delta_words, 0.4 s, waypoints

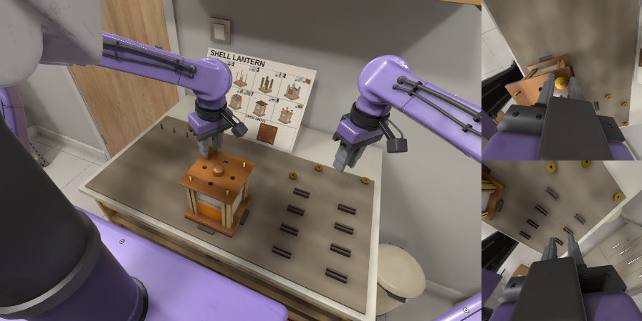R 264 408 403, 0 100 0, 90 0 44, 24. L -66 438 474, -8 99 9, 78 0 62, 29. Base. Camera 626, 2 71 70, 100 -3 0

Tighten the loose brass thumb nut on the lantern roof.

R right 0 L right 1 down 1 tipnear 1 tipright 1 open 8 B500500500
